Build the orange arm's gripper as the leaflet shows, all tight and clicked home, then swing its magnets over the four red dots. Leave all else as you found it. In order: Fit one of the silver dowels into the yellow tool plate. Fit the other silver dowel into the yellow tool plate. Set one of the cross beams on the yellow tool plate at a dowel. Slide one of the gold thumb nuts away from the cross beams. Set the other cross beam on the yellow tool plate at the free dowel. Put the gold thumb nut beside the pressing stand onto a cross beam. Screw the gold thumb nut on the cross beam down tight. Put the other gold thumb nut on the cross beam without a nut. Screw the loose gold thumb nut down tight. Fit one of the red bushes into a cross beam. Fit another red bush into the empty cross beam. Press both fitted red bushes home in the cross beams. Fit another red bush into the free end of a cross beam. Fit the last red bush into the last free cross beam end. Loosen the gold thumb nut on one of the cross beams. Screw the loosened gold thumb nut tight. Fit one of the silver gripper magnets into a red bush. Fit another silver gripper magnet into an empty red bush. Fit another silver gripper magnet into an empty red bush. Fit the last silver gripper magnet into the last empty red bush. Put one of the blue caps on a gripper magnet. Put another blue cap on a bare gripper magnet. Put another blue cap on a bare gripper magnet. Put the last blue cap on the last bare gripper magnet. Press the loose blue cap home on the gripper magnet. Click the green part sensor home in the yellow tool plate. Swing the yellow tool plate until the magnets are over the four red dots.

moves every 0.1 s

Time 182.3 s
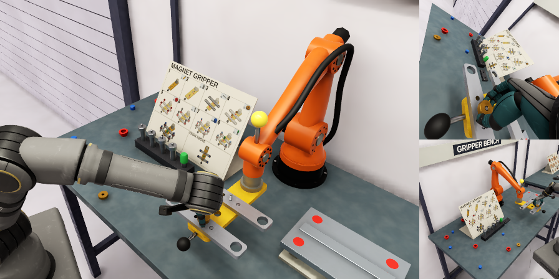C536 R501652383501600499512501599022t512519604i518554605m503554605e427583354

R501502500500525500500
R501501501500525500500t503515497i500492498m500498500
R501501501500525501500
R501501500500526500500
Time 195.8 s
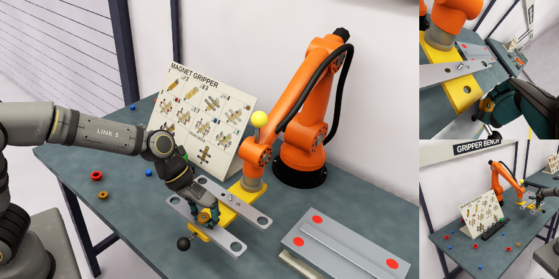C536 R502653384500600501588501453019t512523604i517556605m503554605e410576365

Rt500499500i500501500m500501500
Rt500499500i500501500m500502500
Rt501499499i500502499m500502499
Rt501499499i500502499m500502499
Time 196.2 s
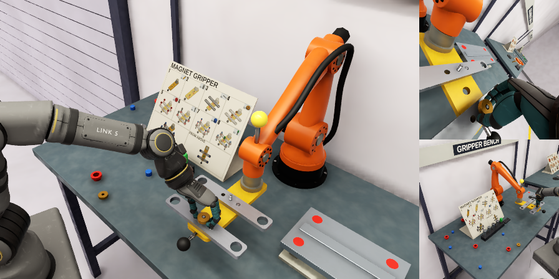C536 R502652384500600500588500453025t511520604i517559605m502557605e410576365

R500500499t501492500i500509500m501509499
Rt501488500i500512500m501514499
Rt501491501i501509501m501510500
Rt501495500i501503500
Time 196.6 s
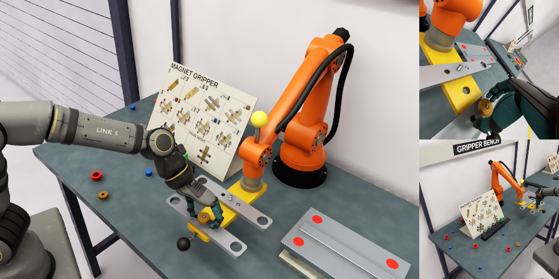C536 R502652384500600500588500453047t512510604i517570605m503569605e410576365

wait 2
R501499500
R500497500
R500496500500495500500
R500497500500485500500
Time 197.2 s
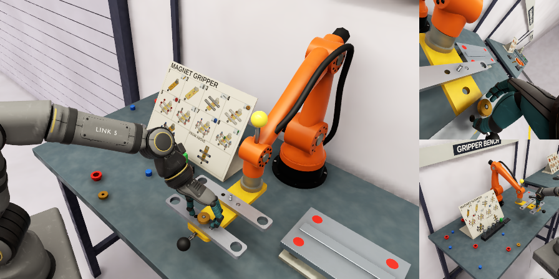C536 R502651384500600500590500456046t513510604i518569605m503569605e409576365

R500499500500473500500
R500500500500464501500
R500499500500458500500
R500499499500457500500
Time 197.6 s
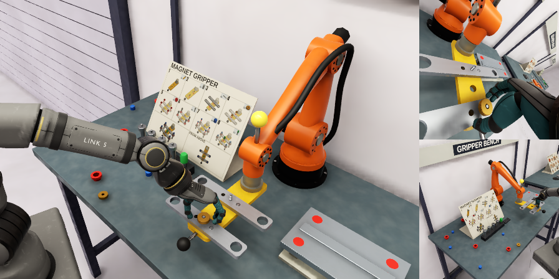C536 R501651384498600500599502488046t513510604i518569605m503569605e406575364

R501498498500457499500
R501499497500457500500
R502499498501453500500
R502500499501447500500
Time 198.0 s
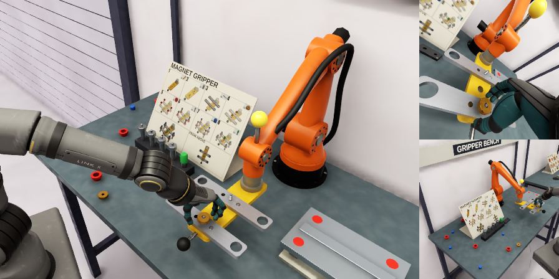C536 R501651383498600499590502544046t513510604i518569605m503569605e407576362

R502499501501442499500
R501499501501438499500
R501499501501437500500e545517481
R500500501501436500500
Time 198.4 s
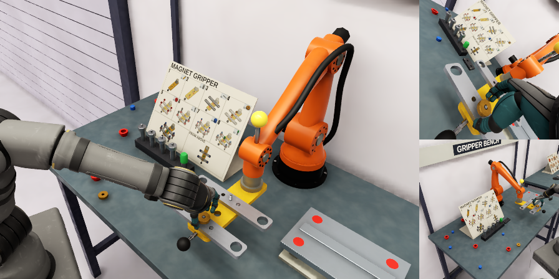C536 R501651383500600498549501587046t513510604i518569605m503569605e418579358

R500500500501436501500
R500500500501436501500
R500501499500443501500
R500501499500453500500
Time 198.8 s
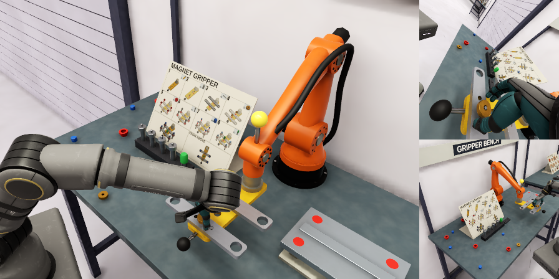C536 R502651382501600500472500596046t513510604i518569605m503569605e435588354

R500501499500469500500
R500500500500483500500
hold
hold
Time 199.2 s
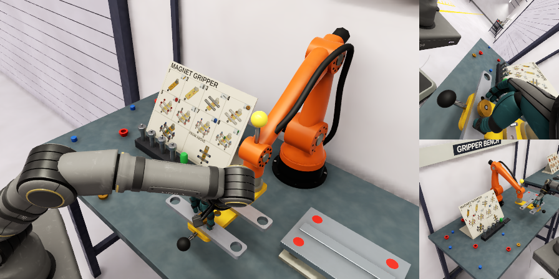C536 R502651382501600500453500588046t513510604i518569605m503569605e440593354

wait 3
R500501500
R501502500
hold
hold
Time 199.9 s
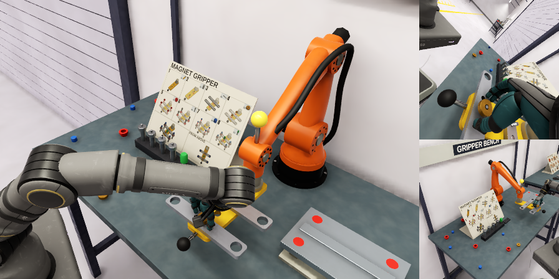C536 R502652382501600500453500588046t513510604i518569605m503569605e441593354

hold
Rt500501500i500499500
Rt500506500i500495500m500495500
hold
Ri500495500m500495500
Rt500504500i500495500m500495500
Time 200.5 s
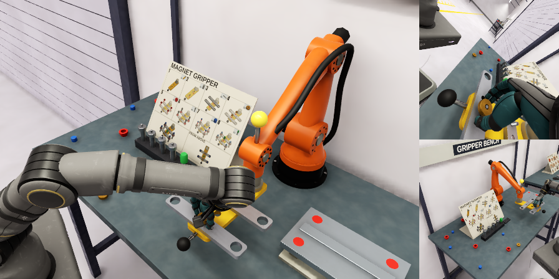C536 R502652382501600500453501588038t513514604i518565605m504565605e441593354

Rt500503500m500495500
Rt500503500i500496500m500495500
Rt500503500i500496500m500495500
Rt500504500i500496500m500495500
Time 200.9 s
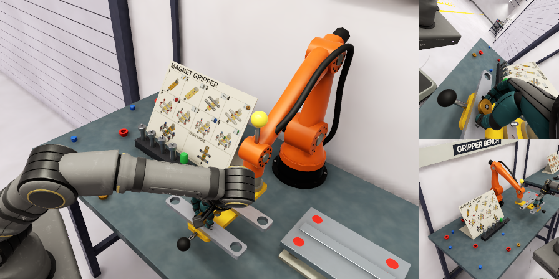C536 R502652382501600500453500588029t513518604i518560605m504559605e441593354

Rt500504500i500501500m500495500
Rt500504500m500501500
Rt499500500i500499500m500499500
Rt500508498i500493499m500496498
Rt501515495i499488497m500492497
Rt502520494i499486496m500491497
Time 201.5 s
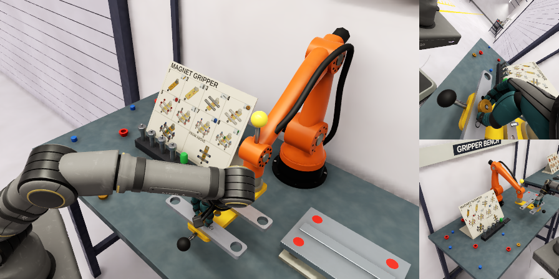C536 R502652382501600500453500588022t513522604i517557605m503557605e441593354

Rt502516495i499489497m500493498
R500499500t501513497i500491498
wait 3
R501499500500506500500
R501499500500512500500
R501499500500521500500
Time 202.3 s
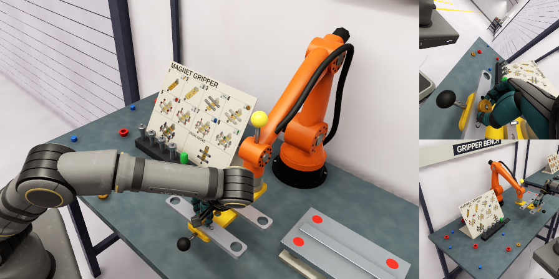C536 R502652382501600500455501589022t513522604i518557605m503556605e440592354

R501500499500527500500
R501499500500532500500
R501499500500533500500
R501499500500534500500t502515495i499489497
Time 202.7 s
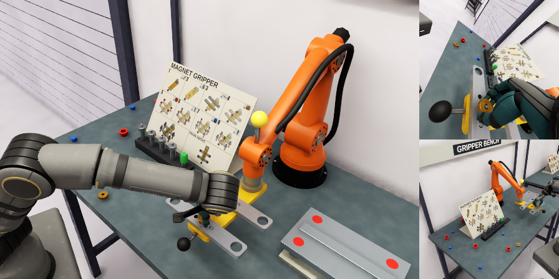C536 R502652382500600499489501599021t512522604i518557605m503555605e433587354

R500499501500534500500t503517495i499488497m501494498
R500499501500534500500i499487497
R500499500500534500500t503518495
R500499500500534500500
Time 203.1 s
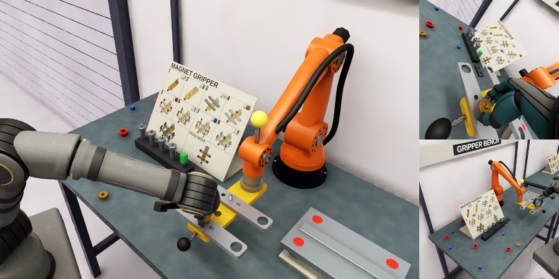C536 R502652383500600499528501596021t512522604i518556605m503555605e424581356

R500499500500534500500t503519494i499487496m500494498
R500499500500534500500
R501499500500533500500t504521493i499486495m500493498
R501499500500533500500
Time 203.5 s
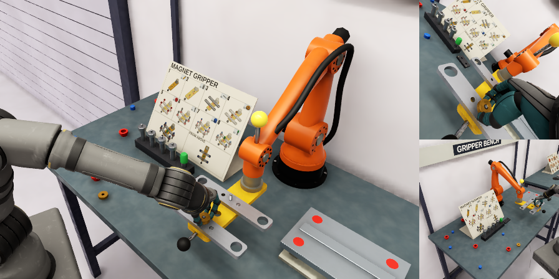C536 R502652383500600500563501578021t512522604i519556605m503554605e415578359

R500499500500533500500i498486495
R500499501500534500500t504522493
R499499501500534500500
R499499500500534500500
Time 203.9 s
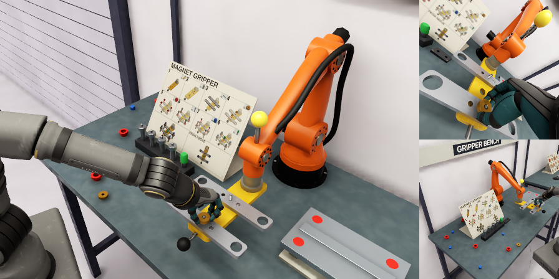C536 R502652383499600500585501552021t513522604i518556605m503554605e409576362

R499499500500534500500
R500500500500534500500
R500500501499534500500
R500500501499534500500
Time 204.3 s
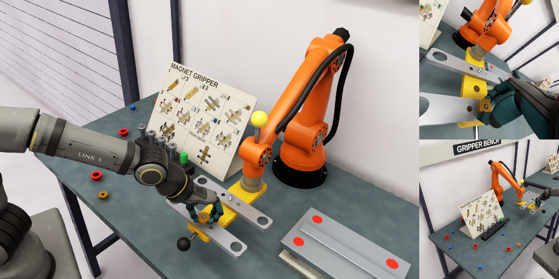C536 R502652383499600500599501511020t513523604i517557605m503554605e405576363

R500500500499534500500
R500500500500534500500
R501500500500533500500
R501499501499529500500
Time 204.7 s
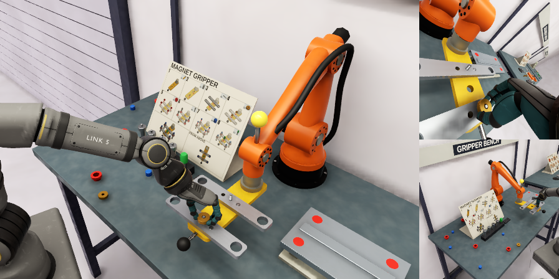C536 R502652383499600501596501473020t513523604i517557605m503554605e407576364

R501499501499523500500
R501499501499514500500
hold
hold
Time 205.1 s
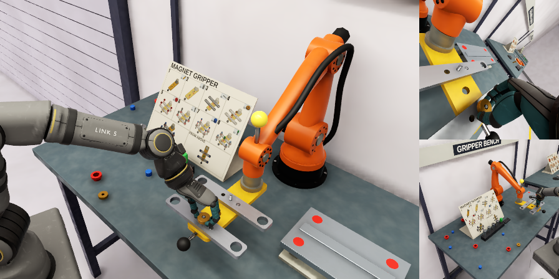C536 R502652384500600500589500454020t513523604i517557605m503554605e409576365

hold
hold
R501499501500505500500
R500499500500511500500
R501499500500519500500
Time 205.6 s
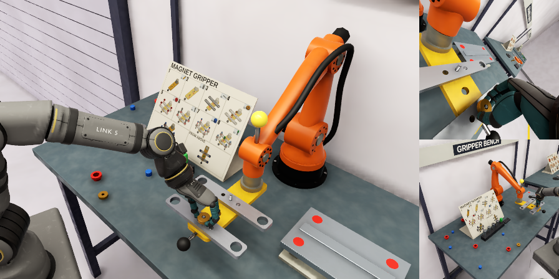C536 R502652384500600501586500450020t513523604i517557605m503554605e410576366

R501499500499526501500
R501499500499530501500
R501499500499531501500
R502499500500531500500
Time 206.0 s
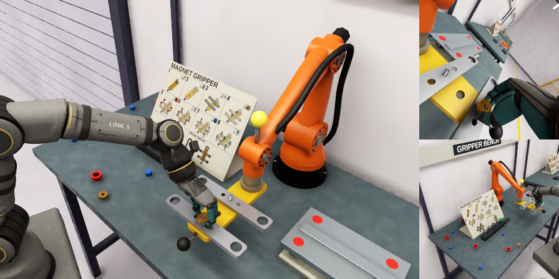C536 R502652384500600500570500429020t513523604i517557605m503554605e416578368

R502499500500531500500
R501499500500532500500
R501499500500532501500
R501499500499532501500e527514507
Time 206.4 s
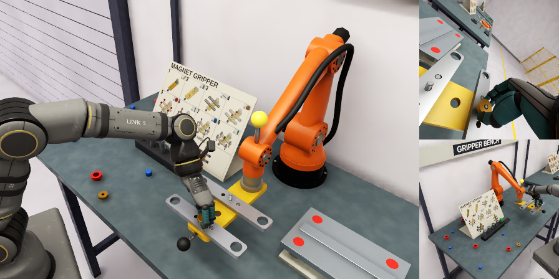C536 R503652384500600501537501407020t512523604i517557605m503554605e423582371

R501500500500531501500
R501499500500526500500
R501499500500521500500
R501499500500513501500
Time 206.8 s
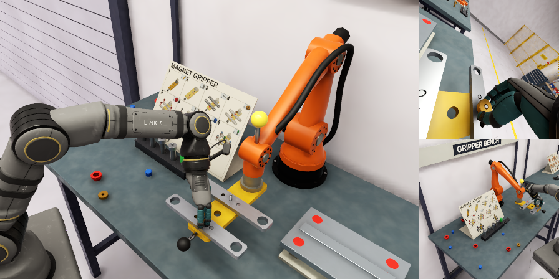C536 R503652383501600501506501400020t512523604i517557605m503555605e430586373

hold
R501499500500502501500
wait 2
Rt502511497i500492498m501496499
Rt500499500i500499500m500499500
Ri500501500m500501500
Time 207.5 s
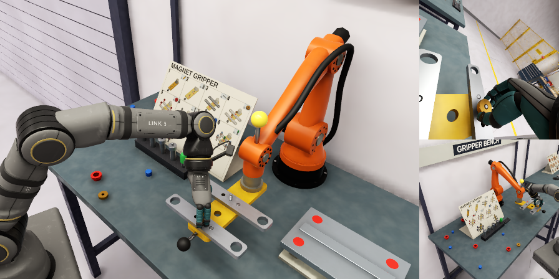C536 R503651383500600500501500400023t512521604i518558606m503556606e432587373

Rt500498500i500502500m500502500
Rt500499500i500502500m500502500
Rt500498500i500502500m500502500
Rt501492500i500508500m500510499
Rt501491500i500509500m501513499
Ri500506500m501509499
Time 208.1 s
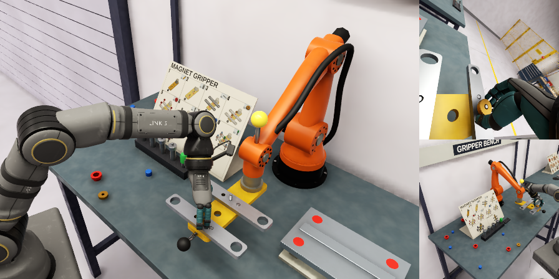C536 R503651384500600500501500400038t512515604i518566606m503565605e432587373

Rm501503500
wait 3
R501499499
R501498499500495500500
R500499499500485500500
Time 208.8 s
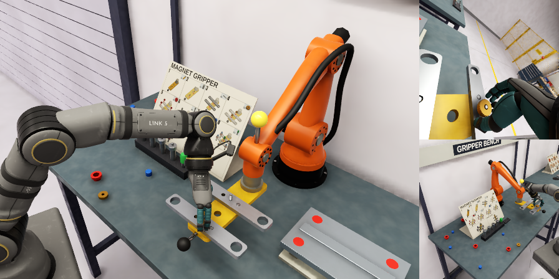C536 R503651383500600500501500400044t513511604i518568606m504568605e432587373

R500499500500470500500
R500500500500455500500
R500499500500444500500
R500499500500439500500
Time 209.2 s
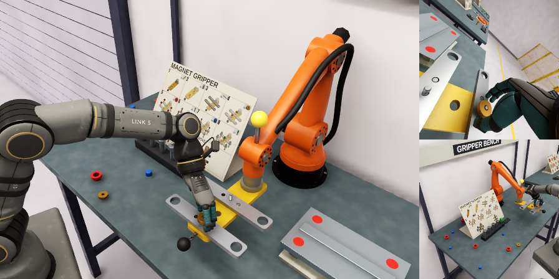C536 R503651384499600500543501410044t513511604i518568606m504568605e423581370

R500499500500437500500
R500499500500437500500
R499500500501440500500
R499500499501447500500
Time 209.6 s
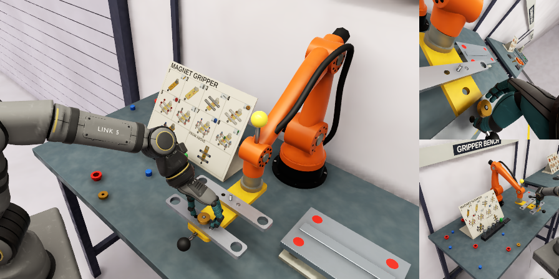C536 R502651384498600500592501461044t513511604i518568606m504568605e409576365

R500500499501452499500
R501499499501456499500
R502499499501457499500
R502500499500457500500
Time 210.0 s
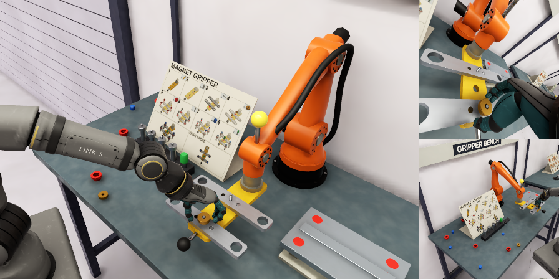C536 R501651383499600499599501514044t513511604i518568606m504568605e405575363

R502500500500452500500
R502499501501445500500
R502498501501439499500
R502498501502436499500
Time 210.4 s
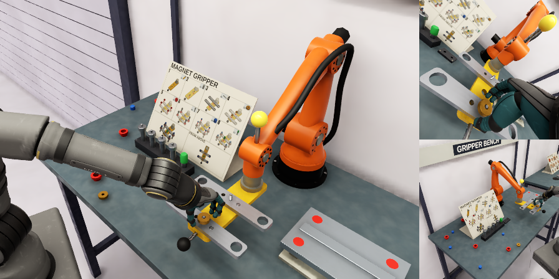C536 R501652383499600498581502559044t513511604i518568606m504568605e412577361

R502499500502435499500e547518480
R501500500501435500500
R501500499501436501500
R500500499500436501500
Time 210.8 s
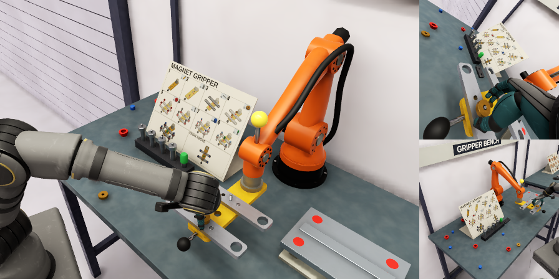C536 R502651383501600500510500599044t513511604i518568606m504568605e428583355

R500500499500437501500
R500500500500437500500
R501500500500445500500
R500500500500455500500
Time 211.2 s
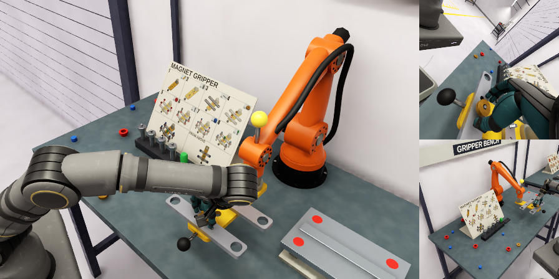C536 R502651382501600501442500582044t513511604i518568606m504568605e443595355

R500500500499470501500
hold
hold
hold
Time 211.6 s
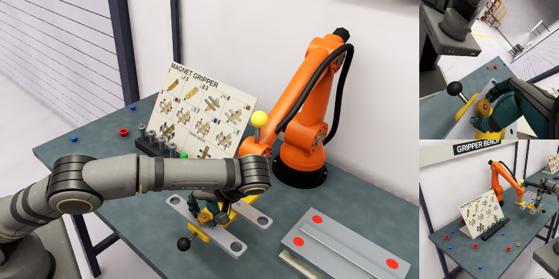C536 R503651382500600500423500564044t513511604i518568606m504568605e448601357

hold
R500500500t500505500i500496500m500496500
Rt500506500i500495500m500495500
Ri500495500m500495500
Rt500504500i500494500m500495500
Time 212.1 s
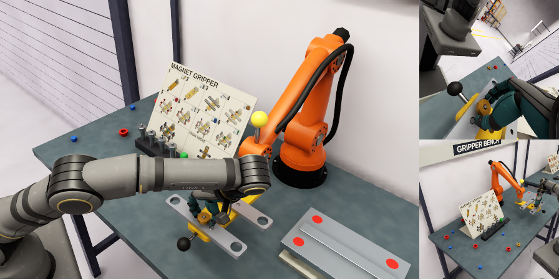C536 R502651382500600500423500564035t513516604i518564606m504564605e448601357

Rt500504500i500494500m500495500
Rt500504500i500494500m500495500
Rt500504500i500494500m500495500
Rt500504500i500498500m500495500
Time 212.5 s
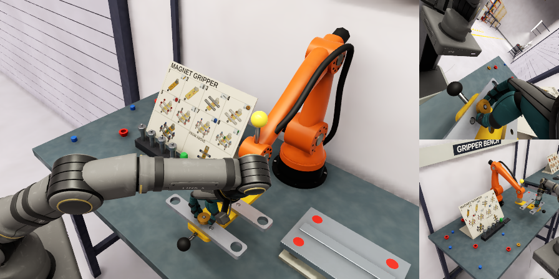C536 R502651382500600500423500564026t513520605i518558606m504558605e448601357

Rt500499500m500495500
Rt500501500i500497499m500499500
Rt500509498i500490498m500498499
Rt501517495i500486496m500496498
hold
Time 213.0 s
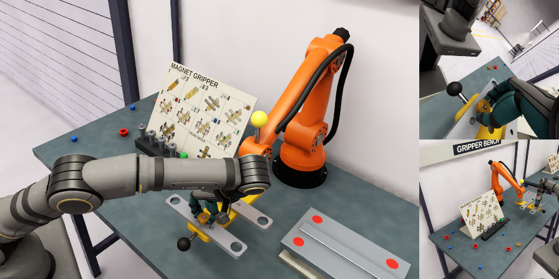C536 R502651382500600500423500564022t513521604i518557606m504555605e448601357

Rt501516495i499487496m500495498
Rt502516496i499486496
hold
Rt502517496
Rt502517495
R500500499500502500500t502518494i499485495
R500500499500508500500m500495498
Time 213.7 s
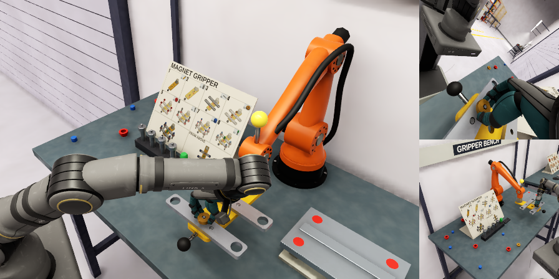C536 R503651382500600500424500564021t512522604i518556606m503555605e448601357

R500500499500516500500t503518494
R500500499500526499500t503519494i499484495
R500500500500534499500t504521493i498483494m501494498
R500500500500539500500
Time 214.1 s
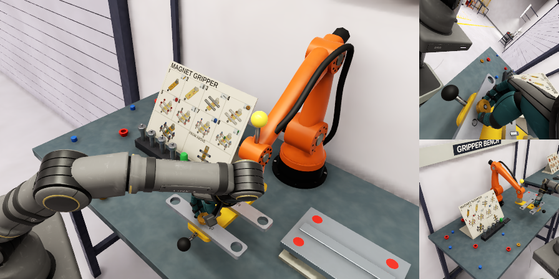C536 R502651382500600500437501578020t511522604i519556606m503554605e444596355

R500500500500541500500t505521493
R500500500500541500500
R500500500500541500500
R500500500500541500500
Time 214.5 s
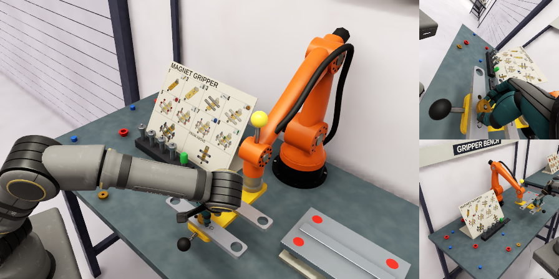C536 R502651382500600499484501599020t512522604i517556605m504554605e434587354

R500499500500541500500
R500499500500541500500
R499499500500541500500
R499499500500541499500
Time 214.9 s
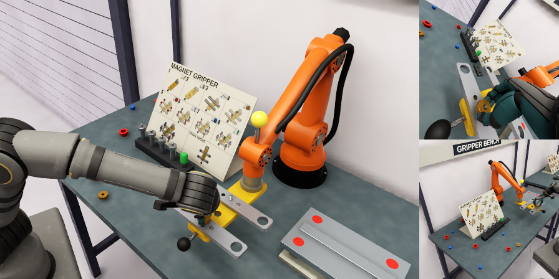C536 R502651383500600499525501597020t512522604i517556605m504554605e423581356

R499499501500541499500
R500499501500541500500
R500499501500541500500
R500500501500541500500
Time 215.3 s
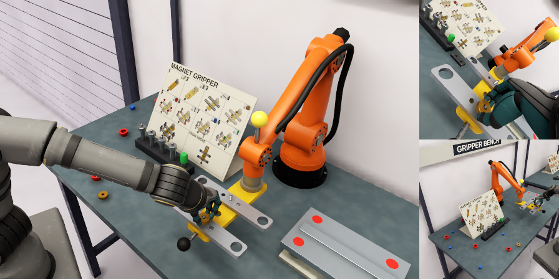C536 R502651383499600499571501570020t512522604i517556605m504554605e413577360

R499500501500541500500
R499500501500541500500t505522493m500495498
R500500501500540500500
R500500501500540500500
